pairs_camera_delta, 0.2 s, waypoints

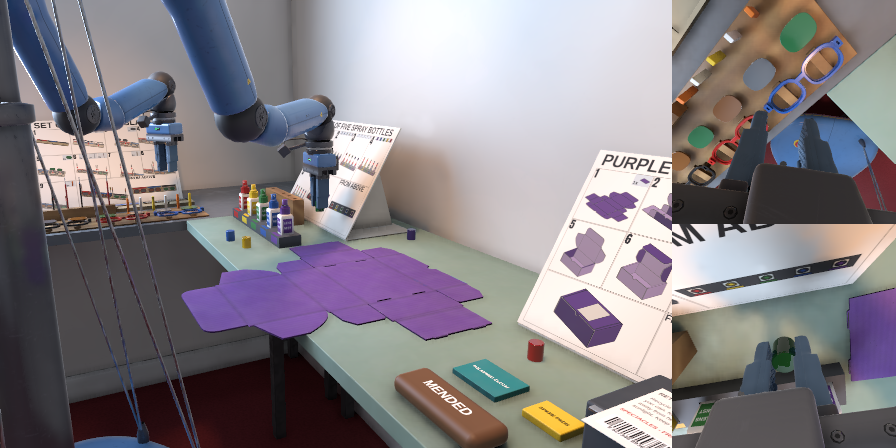R -41 -54 1386, 0 97 24, 44 21 -87, 20. L -476 -161 1577, 1 97 24, 87 11 -48, 30. Base. Camera 366, -1 -97 -24

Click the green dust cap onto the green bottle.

R: position x=-20 y=-31 z=+3 rotation rx=+0.4 ry=+0.0 rz=-0.2 grip=-20 | L: position x=+0 y=-1 z=-1 rotation rx=+0.2 ry=-0.8 rz=-0.3 | base forward=+0 left=+0 turn_left=+0.1
